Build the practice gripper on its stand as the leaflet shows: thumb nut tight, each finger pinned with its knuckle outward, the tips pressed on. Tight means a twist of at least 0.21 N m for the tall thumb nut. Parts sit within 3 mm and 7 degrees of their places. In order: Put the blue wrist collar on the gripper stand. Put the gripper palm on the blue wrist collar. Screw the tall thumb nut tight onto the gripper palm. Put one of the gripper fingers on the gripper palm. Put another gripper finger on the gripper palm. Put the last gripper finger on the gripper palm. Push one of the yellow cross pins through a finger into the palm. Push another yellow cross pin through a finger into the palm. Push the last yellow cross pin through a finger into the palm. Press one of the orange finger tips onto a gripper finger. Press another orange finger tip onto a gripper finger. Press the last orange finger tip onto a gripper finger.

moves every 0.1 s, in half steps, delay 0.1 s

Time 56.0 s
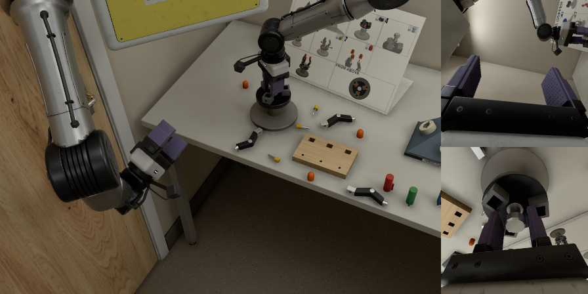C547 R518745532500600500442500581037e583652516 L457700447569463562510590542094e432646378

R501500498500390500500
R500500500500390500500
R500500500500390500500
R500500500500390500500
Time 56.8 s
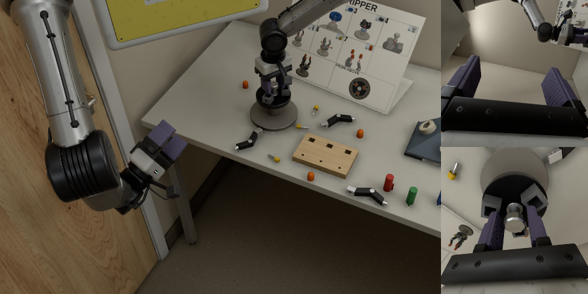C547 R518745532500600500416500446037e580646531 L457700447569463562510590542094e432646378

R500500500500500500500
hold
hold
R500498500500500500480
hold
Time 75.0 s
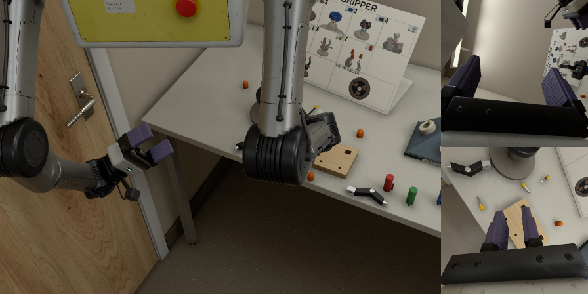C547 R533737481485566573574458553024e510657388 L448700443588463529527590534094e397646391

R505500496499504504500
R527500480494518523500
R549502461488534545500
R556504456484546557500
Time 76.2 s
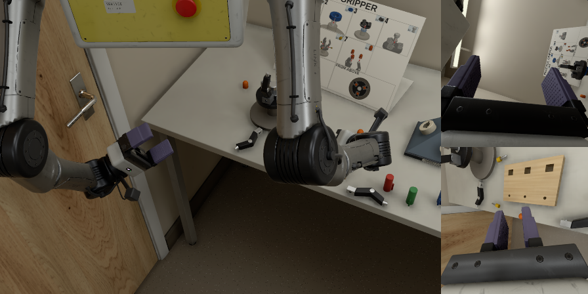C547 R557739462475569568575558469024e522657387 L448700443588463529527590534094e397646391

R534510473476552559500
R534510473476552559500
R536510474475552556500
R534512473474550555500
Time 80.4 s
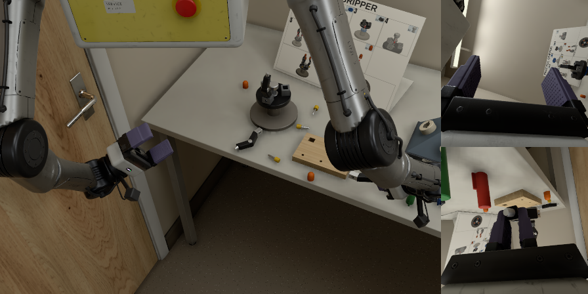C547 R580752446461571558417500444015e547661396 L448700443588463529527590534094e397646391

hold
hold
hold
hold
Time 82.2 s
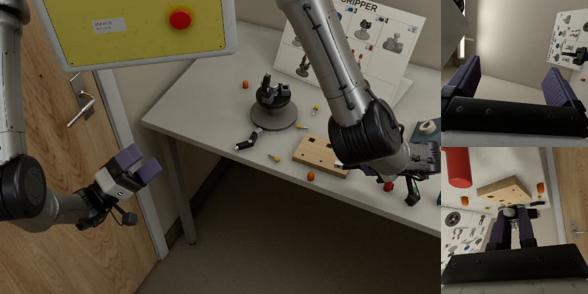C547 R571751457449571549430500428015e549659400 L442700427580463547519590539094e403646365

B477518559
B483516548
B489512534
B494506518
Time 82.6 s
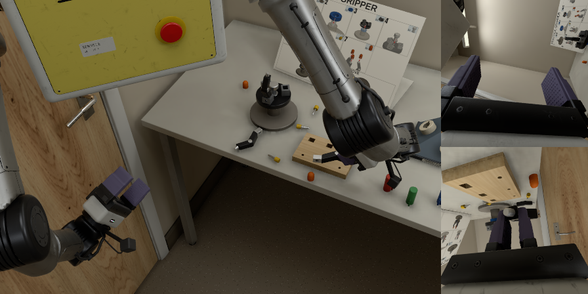C547 R557751467441571539445500416015e547659407 L437700413570463561511590542094e411646344

hold
hold
hold
hold
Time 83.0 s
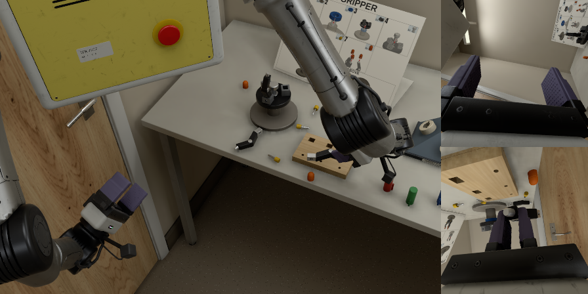C547 R556751468440571538447500415015e547659408 L436700412569463562510590542094e412646343

hold
hold
R499496502502496497500
R496472509513474482500
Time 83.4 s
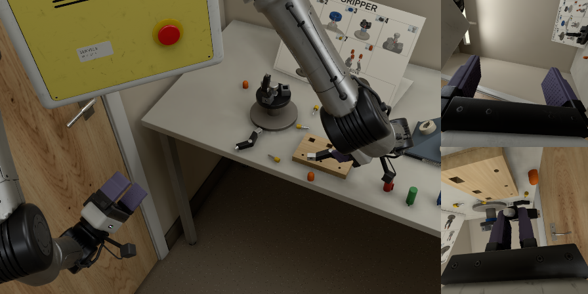C547 R556751468440571538447500415015e547659408 L436700412569463562510590542094e412646343

R492448519521450466500
R490442527526436460500
R487450532526430460500
R486460534524428463500
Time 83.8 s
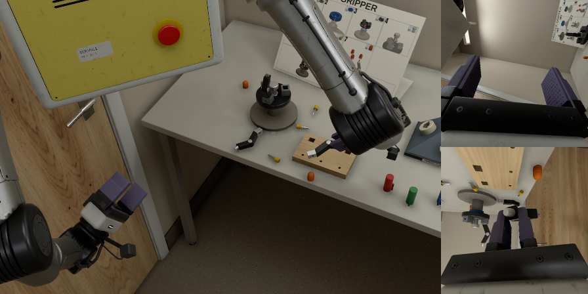C547 R554741473447580528485523404015e553651402 L436700412569463562510590542094e411646343

R486468534523426465500
R487472535522424469500
R485476536518422471500
R486478534515420476500
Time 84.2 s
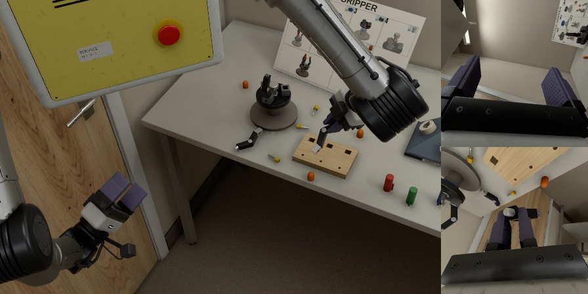C547 R551735479456588516538535414015e560647406 L436700412569463562510590542094e411646343

R486482534512418479500
R487484535509418480500
R487484535508418481500
R487486532505416486500
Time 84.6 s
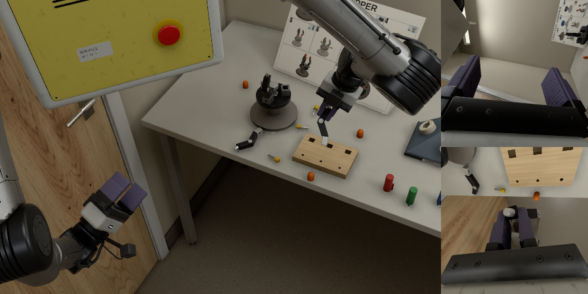C547 R548731486467594501585530457015e571643418 L436700412569463562510590542094e411646343

R487486532501414491500
R487488535499414494500
R486488534498414496500
R487490532494416501500
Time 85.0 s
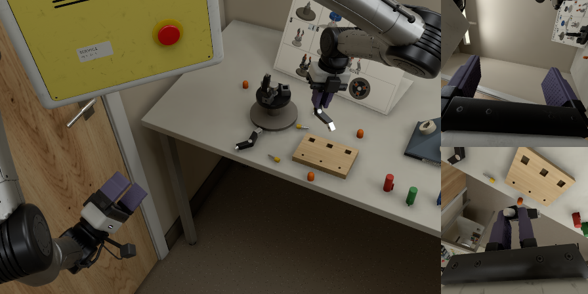C547 R545728494479597485595523518015e579639436 L436700412569463563510590542094e412646343

R487490532492416504500
R487490535488416506500
R487490535486416510500e487512574
R486492537484416513500
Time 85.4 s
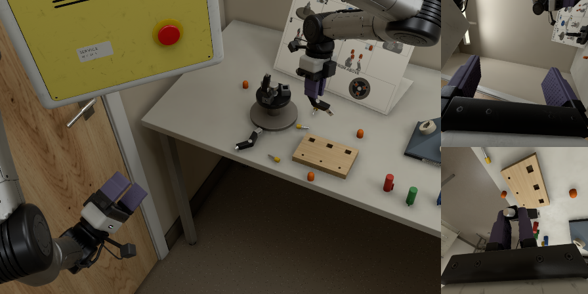C547 R543726501492595470566528570015e581638455 L437700412569463563510590542094e412646343

R485492536481418516500
R485492536479418519500
R485492536477420523500
R482492539473422525500
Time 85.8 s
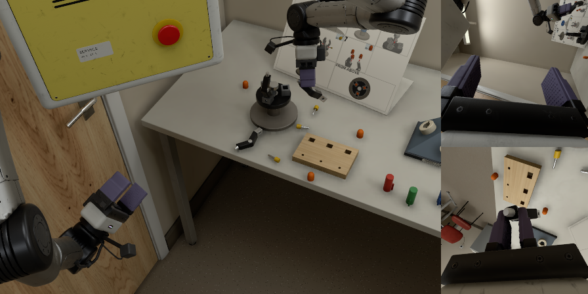C547 R539724510505589454502546589015e574643473 L437700412569463563510590542094e412646343

R483492542472424526500
R483494545469426530500
R482494546467428533500
R478494548465432536500
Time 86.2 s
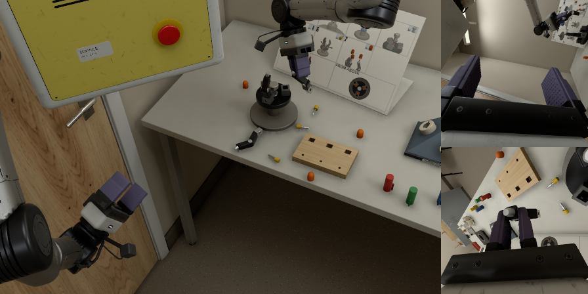C547 R536722519517579441446558562015e564648486 L437700412569463563510590542094e412646343

R476494552462434537500e442502579
R476496554462440537500e441486591
R478496555467450533500e440482585
R485510538479470522500e448490559
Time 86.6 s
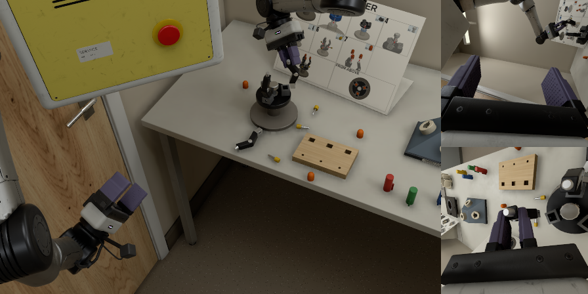C547 R531721530527567431413549513015e551647504 L436700412569463563510590542094e412646343

R492522519490486510500
R499518504
hold
hold
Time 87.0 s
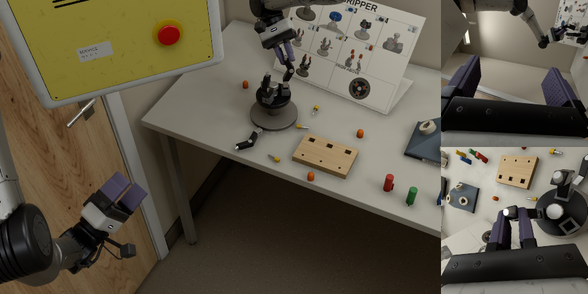C547 R529724534530564429409542500015e546647508 L436700412569463562510590542094e411646343

R500500500500500500500
hold
R500504500500500503500
R502506501502502504500
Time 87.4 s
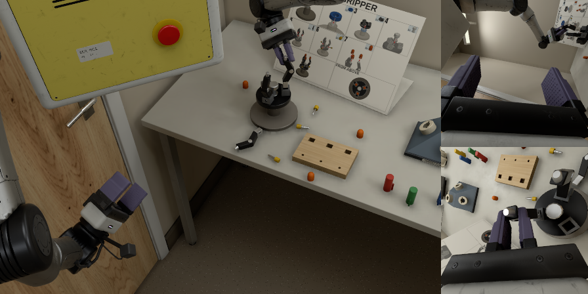C547 R529725534529564429409542500015e546647508 L436700412569463562510590542094e411646343

R502508501
R502510501
R500510500
R500510500
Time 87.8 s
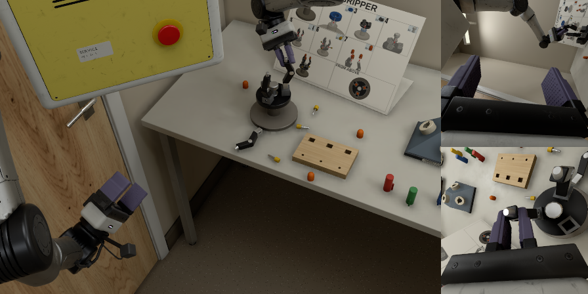C547 R529726534528565429409541501015e545648508 L436700412569463562510590542094e411646343

hold
hold
hold
R499508502
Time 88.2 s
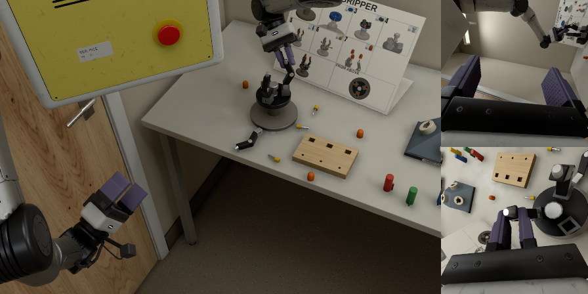C547 R529727534528565429409541501015e544648508 L436700412569463562510590542094e411646343

R500516500
R500518500
R500516500
R500510500
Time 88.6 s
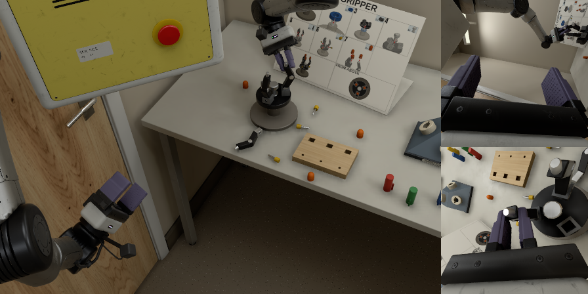C547 R529731534528565429409541501015e542650508 L436700412569463562510590542094e411646343

hold
hold
R500500500500500500510
R500500500500500500507
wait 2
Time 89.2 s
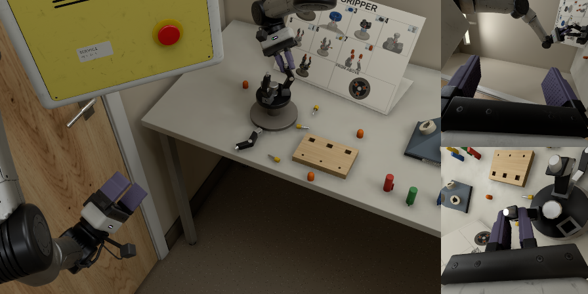C547 R529731534528565429409541501018e541650508 L436700412569463562510590542094e411646343

hold
hold
hold
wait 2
R495490511
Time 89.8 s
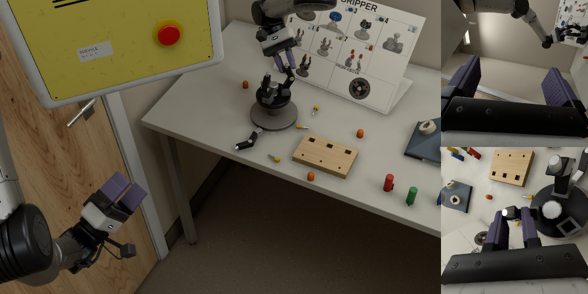C547 R529731534528565429409541501022e541650508 L436700412569463562510590542094e411646343

R490478525500500500515
R484462533503500500500
R482454526508500499500
R478454497518500498500
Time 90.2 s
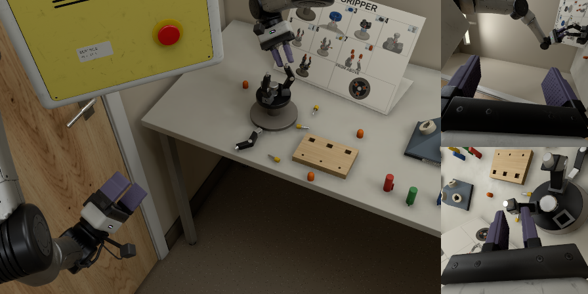C547 R527725539528566430409541502022e542647510 L436700412569463562510590542094e411646343

R474454467526498498500
R469464446536498498500
R460480435546498498500
R454498426553498498500
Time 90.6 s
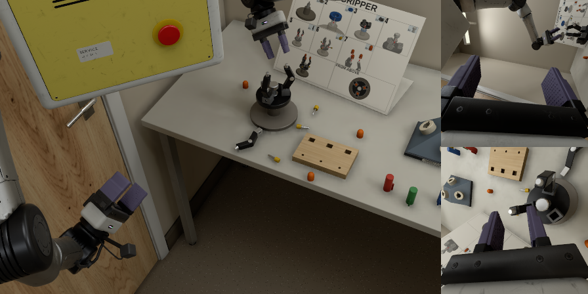C547 R522717533530577444409541508037e554643504 L437700412569463562510590542094e411646343

R451516427556500500500
R452534432560500501500
R458546438563498501500
R462556446562498502500
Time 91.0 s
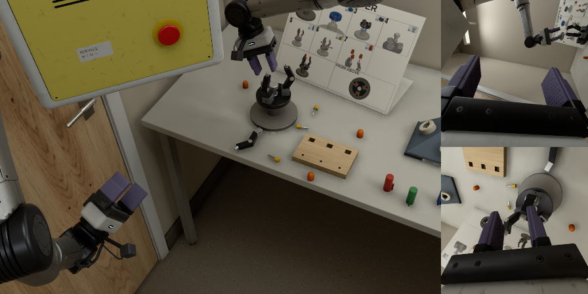C547 R511721517532594487410534526037e564644492 L436700412569463562510590542094e411646343

R466566454562500502500
R469574464562500502500
R475580470560498501500
R480584476558498502500
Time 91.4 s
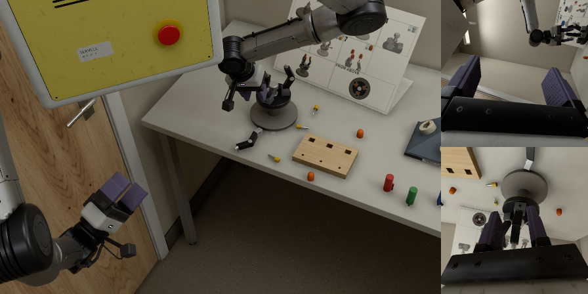C547 R504734508531592525409520537037e561653483 L436700412569463562510590542094e411646343

R484586484552498502500
R488582489542496503500
R493572493532498500500
R498552496520500499500
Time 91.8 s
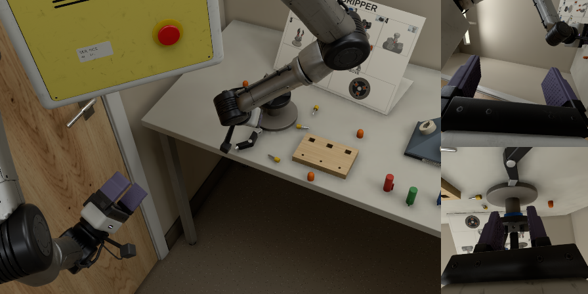C547 R500752504528576558408503540037e551665472 L436700412569463562510590542094e411646343

R500524500
hold
R502500501500498500500
hold
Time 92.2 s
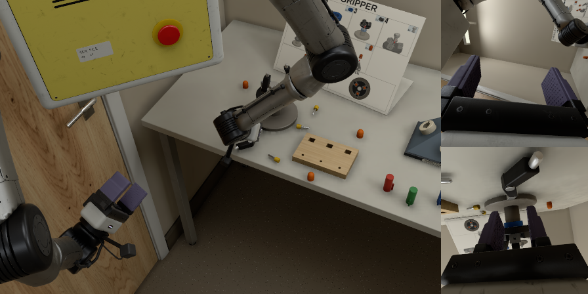C547 R500759504528571565408500540037e546669469 L437700412569463562510590542094e411646343

R500500500500500500500
R504508505
R506526512
R507534515
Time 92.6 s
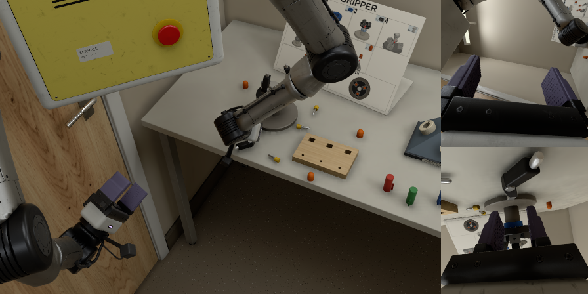C547 R501760504528571565408500539037e544669469 L437700412569463562510590542094e411646343

R505532513500498500500
R504528512500498500489
R505526511
R504520508
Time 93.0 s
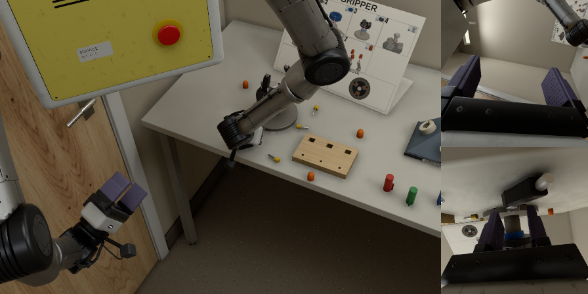C547 R502766507527571565408500539037e541671470 L436700412569463562510590542094e411646343

R502510504
hold
hold
R500500500500500500474
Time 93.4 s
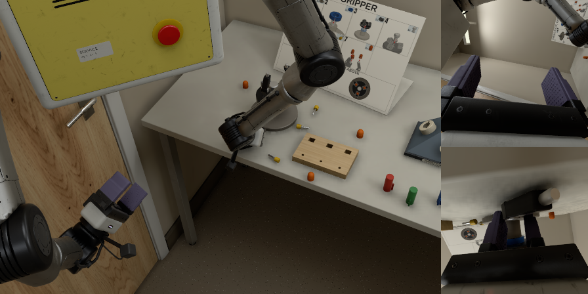C547 R502769508527571565408500538026e539672470 L436700412569463562510590542094e411646343

hold
hold
hold
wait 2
R500476500
